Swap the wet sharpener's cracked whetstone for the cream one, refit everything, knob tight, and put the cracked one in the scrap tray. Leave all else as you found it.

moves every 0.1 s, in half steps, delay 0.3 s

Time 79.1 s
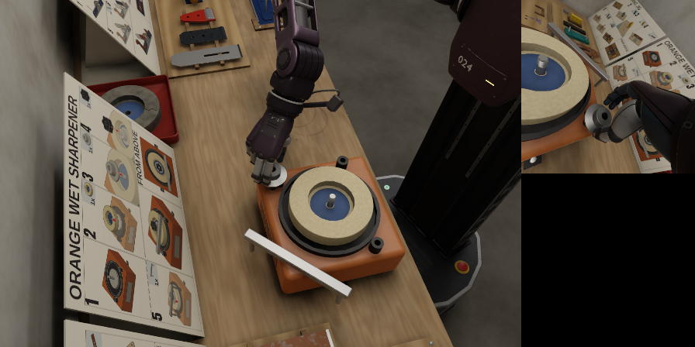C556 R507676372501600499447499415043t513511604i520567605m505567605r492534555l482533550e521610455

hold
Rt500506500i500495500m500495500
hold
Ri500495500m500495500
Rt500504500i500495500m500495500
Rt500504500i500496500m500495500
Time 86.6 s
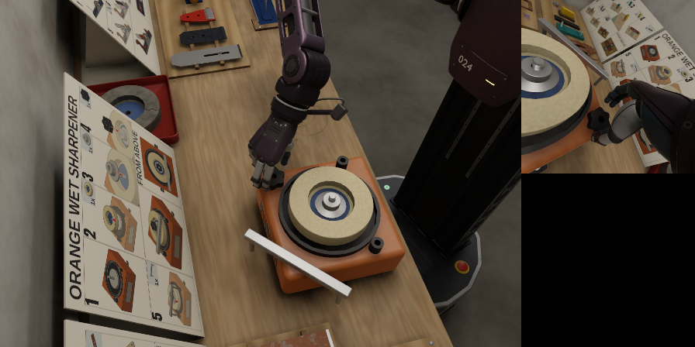C556 R508678371501600499440500420054t512506605i520573605m506573605r492534555l481533549e521609453

hold
R502500499
hold
hold
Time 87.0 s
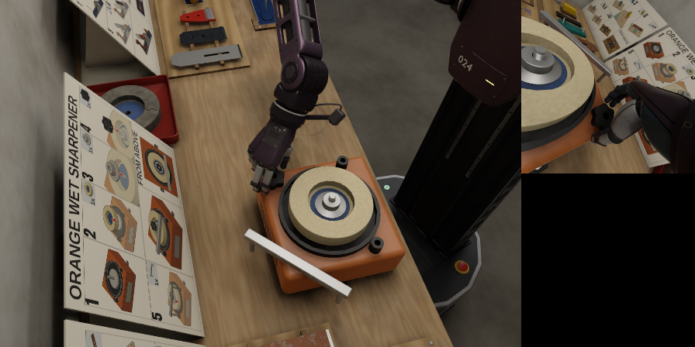C556 R508682372501600499440500420055t512505605i520573605m506573605r492534555l481533549e520612453

Rt500505500i500494500m499495500l501499501
hold
Ri500494500m500495500
Rt500504500i500495500m500495500
Rt500504500i500495500m500495500
Rt500504500i500495500m500495500
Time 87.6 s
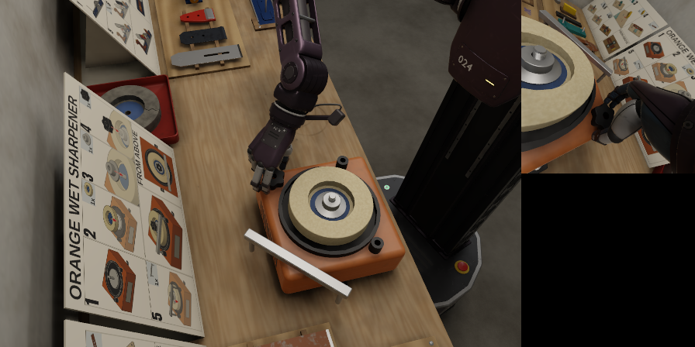C556 R508682372501600499440500420048t512509605i520569605m505569605r492534555l482533550e520612453

Rt500504500i500496500m500495500
Rt500499500i500498500m500495500
R503490501t501503499m500498499
R503476501t501513498i499495499m500496498r500500498l500501498
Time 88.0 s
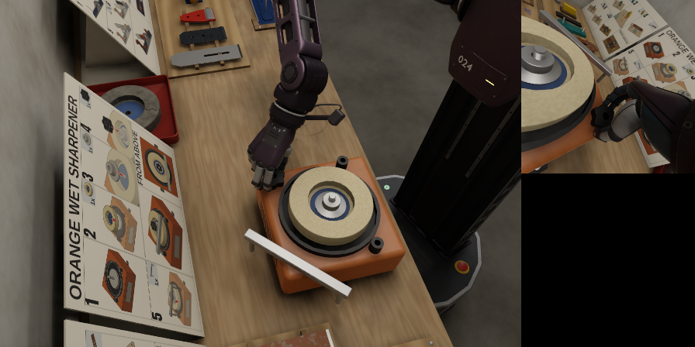C556 R508682372501600499440500420037t512513605i520562605m505563605r492534555l482532550e520612453

R502454499t502523495i499491498m500492497l501500498
R504430499t501523495i499490498m500490497r500500497l501500498
R518420491501496502500t501523495i499488498m500489497l501500498e516450502
R540428474501492502500m499488497r500500498l500500498e516452485
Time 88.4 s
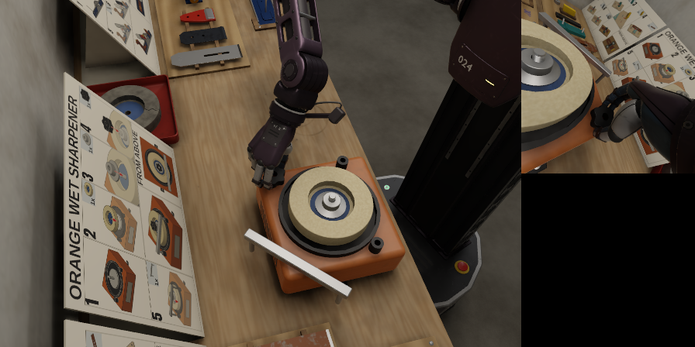C556 R508680372501600499440499420036t513513604i520561605m505561605r492534555l482533550e521611453

R563452458500488500500r500500498l500500498e514464467
R581478449500484500500t502523494i498488497r500500498l500500498
R587496447500482500500
R587502447500482500500r500500498l500501498
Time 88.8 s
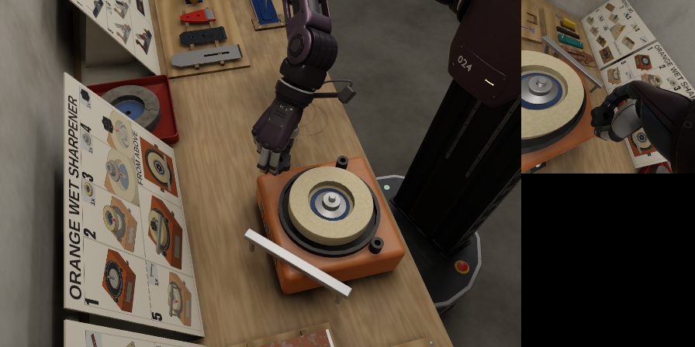C556 R512664368500600499443499418034t512515604i520561605m505561605r492534552l482533547e524601451

R571508458500486500500
R545516473500490500500
R521518488r500501499l500501499
R509512496
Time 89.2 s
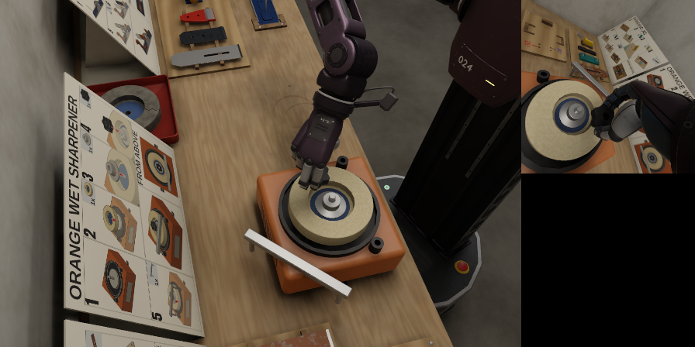C556 R527663359500600499453499412034t512515604i520561605m505561605r492533550l482533545e525599442

hold
hold
Rr500501499
hold
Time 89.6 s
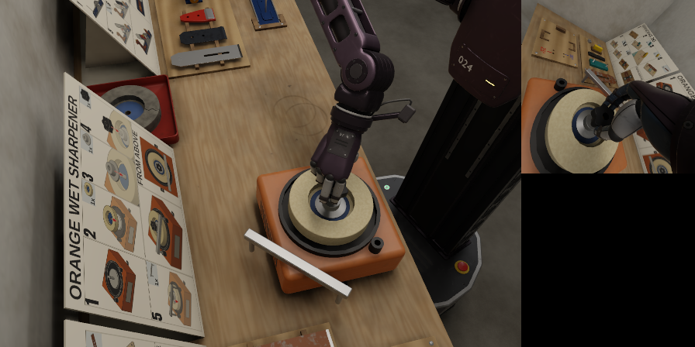C556 R533666355500600499456499410033t512515604i520561605m505561605r492534548l482535543e526601438

R502500499
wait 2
R502500499497500495500
R499502498496500491500
R499506498
R502510499
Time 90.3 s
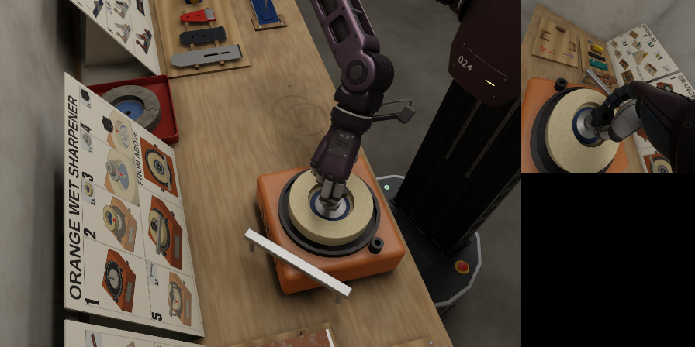C556 R533666355501600499456499410033t512515604i520561605m505561605r492535547l482535543e525601438

R503512498
R502510499
R502506499
hold
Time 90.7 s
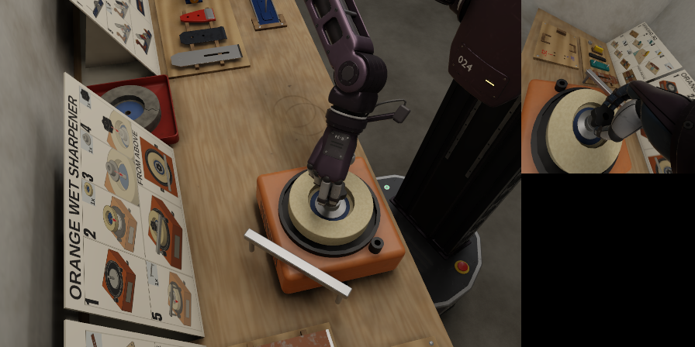C556 R533668355505600497456500410033t512515604i520561605m505561605r492535547l482535543e525603439

hold
hold
R499498491501500504500t500512498i500494499m500494498
R500496481504500509500t500501500i500499500m500499500
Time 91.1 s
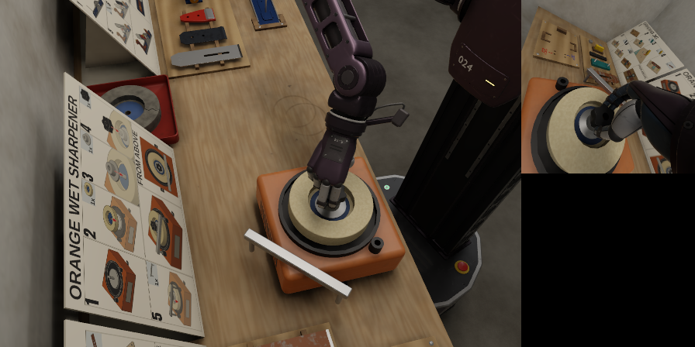C556 R533669355505600497456500410034t512515604i520561605m505561605r492535547l482535543e524604438

R511496462t500499500i500503500m500503500
R520496446t500499499i500506500m500506500e520492446
R508496440t502499500i500512500m500512500r500500501l500500501
R481498443t502501500i500512500m500512500l500499503
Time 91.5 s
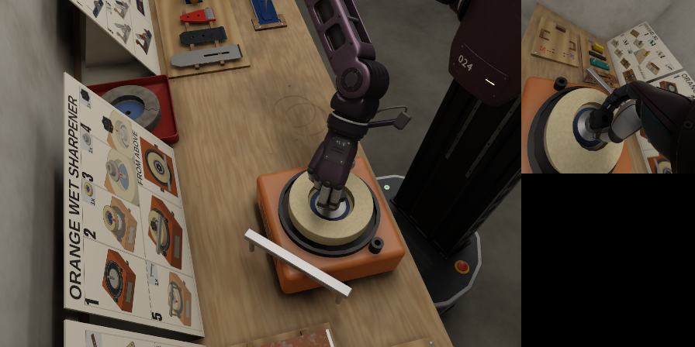C556 R533669353501600499456499410038t511508605i520559605m505559605r492535547l482535543e525603436

R456500466t499501500r500499505l500499502
R443500497t497503500r500499504l501499504
R451500527
R468502550t491499500r500500502l500499503
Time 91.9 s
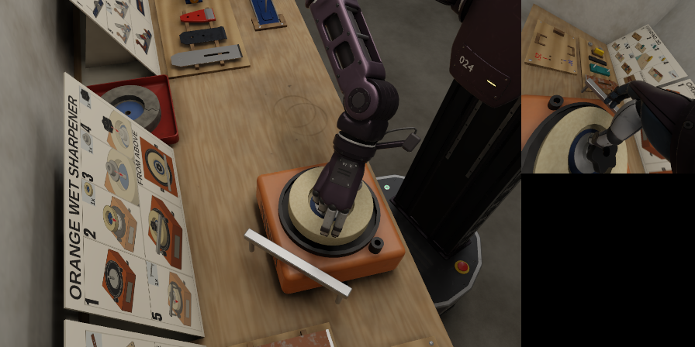C556 R532669342501600499456500410059t516501604i520572605m505572605r492535549l482534545e528603427

R500502558t490494500l500499502
R530502552t493489500r500500502
R553502525t497487500l500500501
R561502494t501489499r500500502
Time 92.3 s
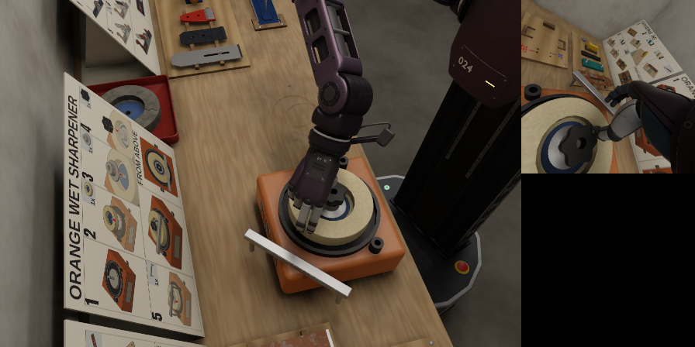C556 R524669347501600499456499410048t513513604i520574605m505574605r492534553l482533549e526605431

R547502462t505493499
R521502445t507498500
R488502446t508503501
R463502458t504507501
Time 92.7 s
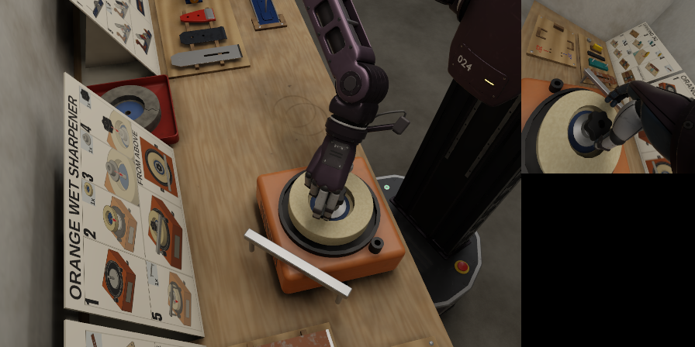C556 R533669350500600499456499410065t505496603i520574605m505574605r492534555l482533550e526603432

R446502487t499508501
R446502516t494508501e489504524
R463502546t492505501e487494542
R492500560t490498500
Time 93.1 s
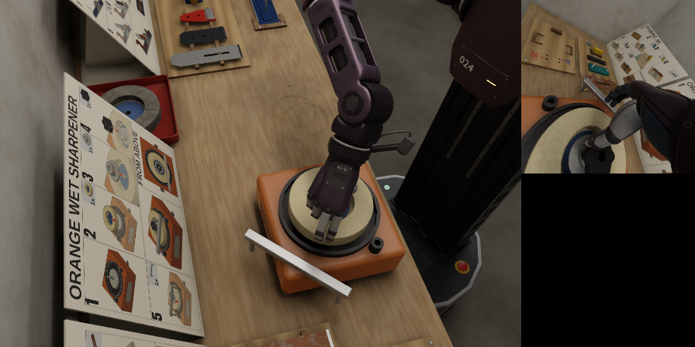C556 R529669341501600499456500410062t523500604i520574605m505574605r492534556l482533550e527606426

R527502556t488491499
R555500536t492485499
R565500500t499485499
R556500468t504489500
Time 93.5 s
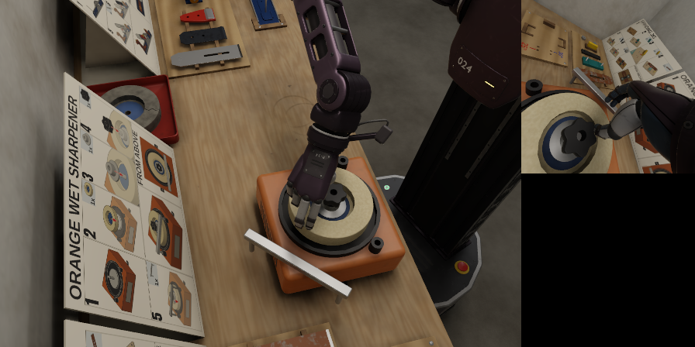C556 R524669349500600499456499410046t512516604i520574605m505574605r492534556l482533550e526604433

R528502448t507495500
R496500443t508500501
R465500458t506504501
R446500483t502507501
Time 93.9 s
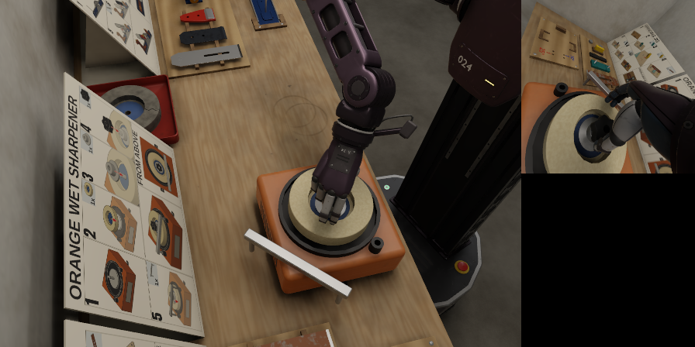C556 R535670349500600499457499410065t506497603i520574605m505574605r492534556l482533550e526603432

R445502515t497508501
R455504541t493507501
R484506559t488501500
R516508561t486491500
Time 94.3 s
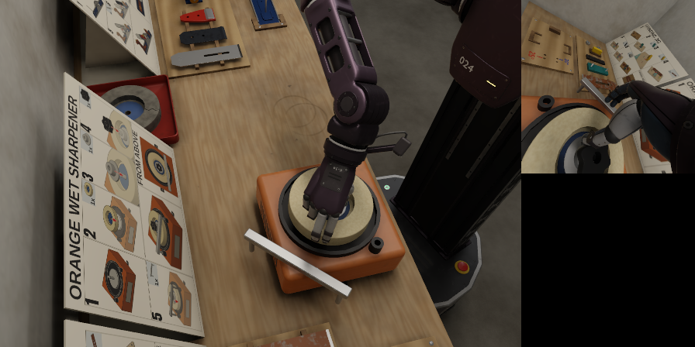C556 R528669342501600499456499410057t527504604i520574605m505574605r492534556l482533550e527606428

R545508542t485482500e497488521
R562506514t493475500
R557500474t501481499
R535500448t505489499
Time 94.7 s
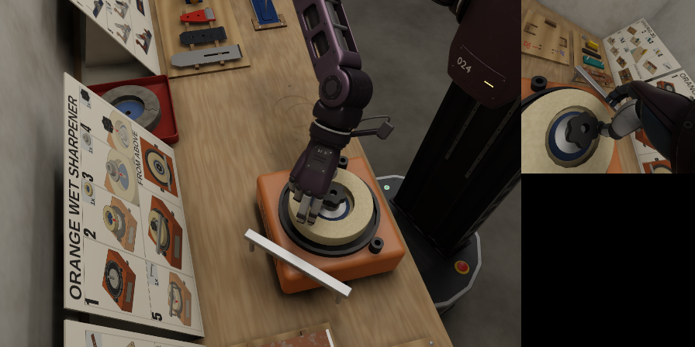C556 R526670352501600499456499410042t509519603i520574605m505574605r492534556l482533550e525605435

R500500442t505496500
R471498452t505502501
R451498477t502507501
R442500507t496510501
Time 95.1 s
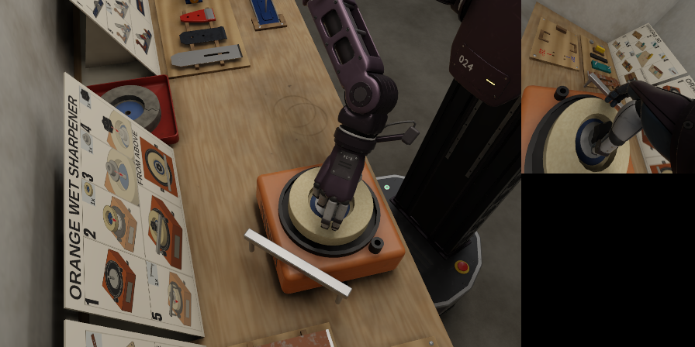C556 R535670347501600499457500410069t507492602i520574605m505574605r492534556l482533550e527604430

R453502538t493510501
R472504559t486507501
R506504563t484496501
R537506552t485485501
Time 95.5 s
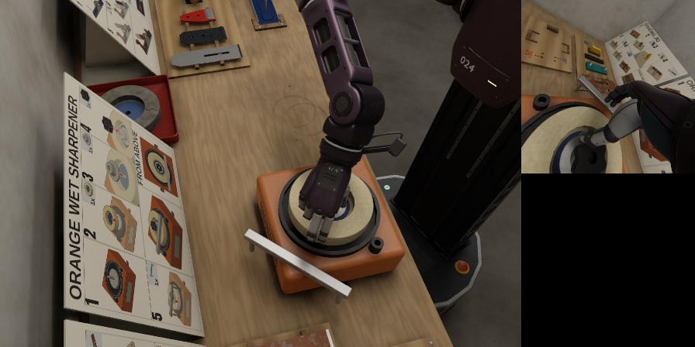C556 R527670342501600499456499410059t529502603i520574605m505574605r492534556l482533550e527606427

R559506521t485476500e505490497
R565504486t495474500
R544500454t502483499
R512500442t507493500
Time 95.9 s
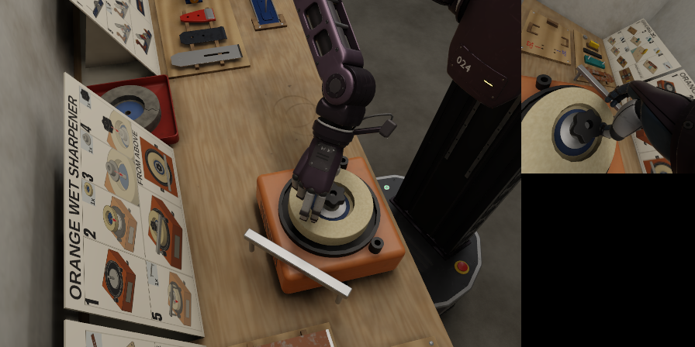C556 R529670353501600499456499410051t502511603i520574605m505574605r492534556l482533550e525604435

R475500452t510501501
R451500470t507509502
R442502500t501512501
R448502527t493511501
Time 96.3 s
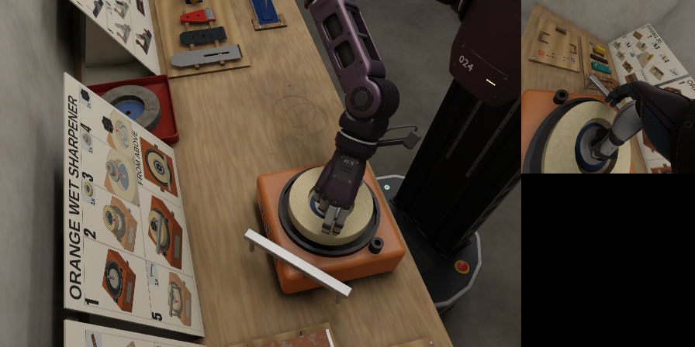C556 R534670344501600499456500410072t512489602i520574605m505574605r492534556l482533550e528605427

R467502548t486510501
R488504558t476507502
R514504551t470502502
R529506541t466495502
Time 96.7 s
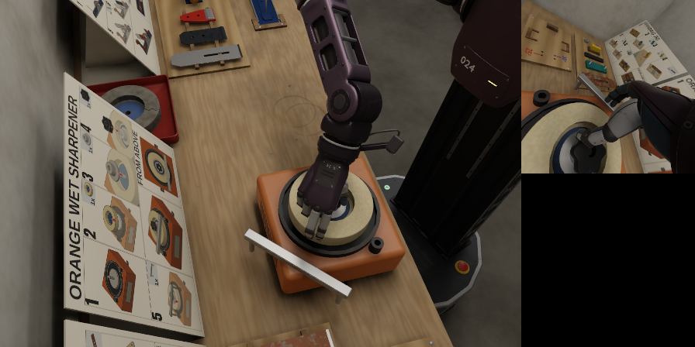C556 R527670345501600499455499410059t537503601i520574605m505574605r492534556l482533550e526606431

R525508534t465490501
R510512529t469491499
R502506513t481498497
Rt502500501
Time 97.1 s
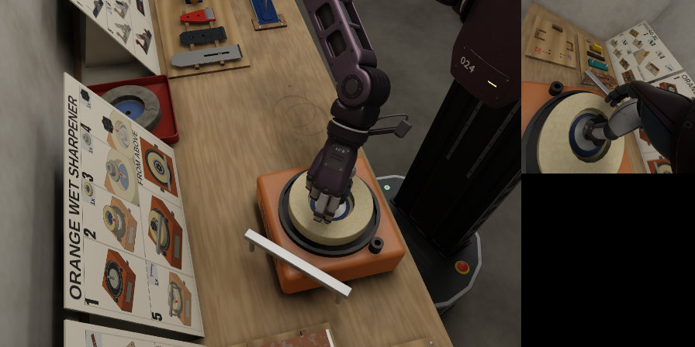C556 R533670352501600499455499411054t523508603i520574605m505574605r492534556l482533550e525604434

R506498498t511500503
Rt513501503
Rt508501501
R503500501
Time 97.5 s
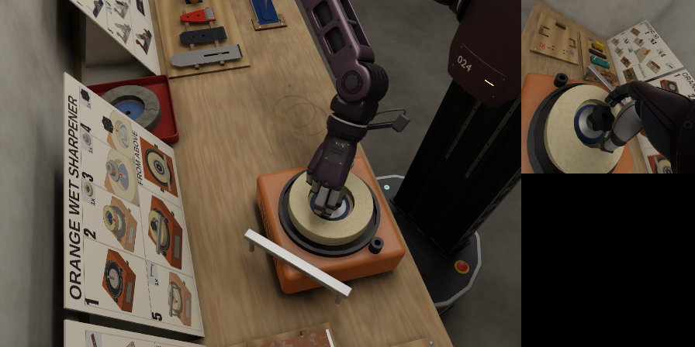C556 R532671355501600499456499410059t502503603i520574605m505574605r492534556l482533550e524605437

R505500504
R505500504
R504500502
hold
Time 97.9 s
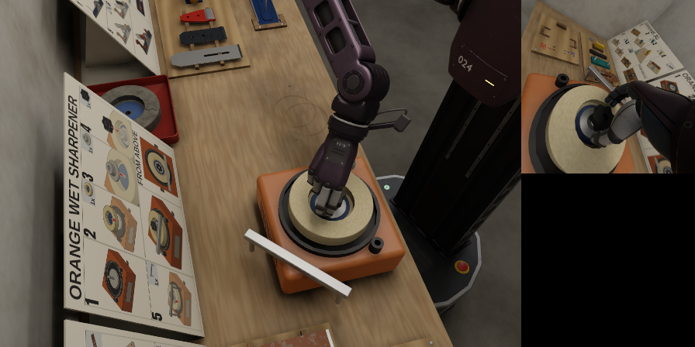C556 R533671355501600499456499410057t512504604i520574605m505574605r492534556l482533550e524605437

hold
hold
R502498499500472500500e499494510
R503498501500446500500
R503498501500432500500
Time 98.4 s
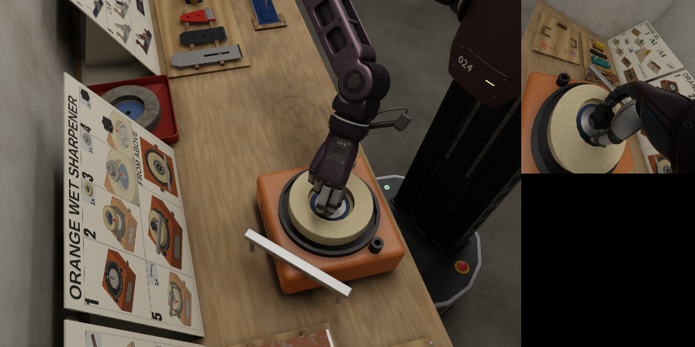C556 R533671355501600499456499410057t512504604i520574605m505574605r492534556l482533550e524605437

R502500499500436500500
R501500497498458501500
hold
hold
